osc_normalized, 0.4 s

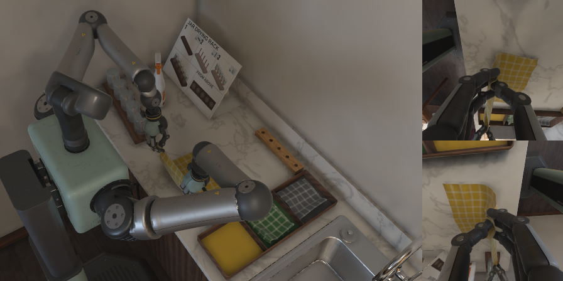R 381 -119 1050, 1 21 -98, -100 0 -1, 0, tips 0 -8 145, 23 -1 145, 0 9 149, -23 0 145. L 388 127 1049, 1 -20 -98, 100 1 1, 0, tips 0 3 145, 23 4 145, 0 -12 150, -23 1 145. Base. Camera -124 -770 2320, 42 49 -76, 81 -58 8

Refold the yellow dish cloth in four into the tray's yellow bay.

[-0.046, -0.002, -0.068, -0.007, 0.028, 0.003, 1.00, 0.000, 0.000, 0.000, 0.000, 0.000, 0.000, 0.000, 0.000, 0.000, 0.000, 0.000, 0.000, -0.052, -0.001, -0.073, -0.001, 0.027, 0.001, 1.00, 0.000, 0.000, 0.000, 0.000, 0.000, 0.000, 0.000, 0.000, 0.000, 0.000, 0.000, 0.000, 0.000, 0.000, 0.000]
